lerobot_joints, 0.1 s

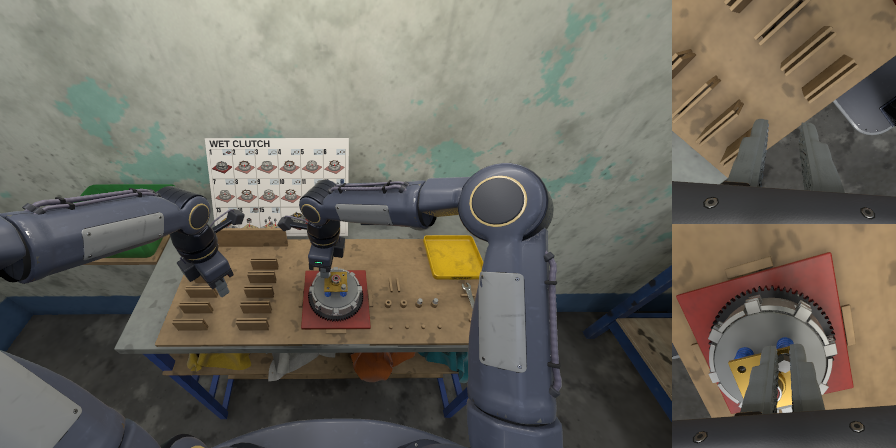R joints -12 53 27 84 -43 65 -23, 486 19 113, 0 0 -100, 98 -18 0, 9. L joints 23 19 28 109 -34 60 -22, 413 246 164, 0 0 -100, -71 -70 0, 24. Torso joints 587. Base. Camera 54 0 723, 70 -1 -72, -1 -100 0
{"right_j1.pos": -12.0, "right_j2.pos": 53.5, "right_j3.pos": 26.9, "right_j4.pos": 84.0, "right_j5.pos": -43.3, "right_j6.pos": 65.5, "right_j7.pos": -23.2, "right_grip.pos": 8, "left_j1.pos": 22.9, "left_j2.pos": 19.1, "left_j3.pos": 28.3, "left_j4.pos": 109.5, "left_j5.pos": -34.0, "left_j6.pos": 60.0, "left_j7.pos": -22.3, "left_grip.pos": 22, "t1.pos": 587.5, "forward.pos": 0.0, "left.pos": 0.0, "turn_left.pos": 0.0}

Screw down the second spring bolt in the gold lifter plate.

{"right_j1.pos": -16.0, "right_j2.pos": 52.1, "right_j3.pos": 20.0, "right_j4.pos": 83.5, "right_j5.pos": -37.9, "right_j6.pos": 63.1, "right_j7.pos": 4.2, "right_grip.pos": 0, "left_j1.pos": 22.9, "left_j2.pos": 19.1, "left_j3.pos": 28.3, "left_j4.pos": 109.5, "left_j5.pos": -34.0, "left_j6.pos": 60.0, "left_j7.pos": -22.3, "left_grip.pos": 22, "t1.pos": 587.4, "forward.pos": 0.0, "left.pos": 0.2, "turn_left.pos": 0.0}
